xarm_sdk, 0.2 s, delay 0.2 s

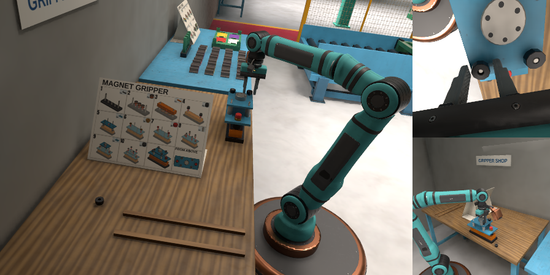R 313 -306 169, -1 0 -100, 99 -13 -1, 36. Base. Camera 623 1075 745, -9 -85 -52, -99 4 11
arm.set_servo_cartesian([312.7, -306.2, 168.6, -179.7, -0.1, 82.3])
arm.set_gripper_position(277)
base.move(0.0, 0.0, 0.0)

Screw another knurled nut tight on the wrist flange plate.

arm.set_servo_cartesian([312.6, -305.8, 169.9, -179.9, -0.2, 142.0])
base.move(0.0, 0.2, 0.0)
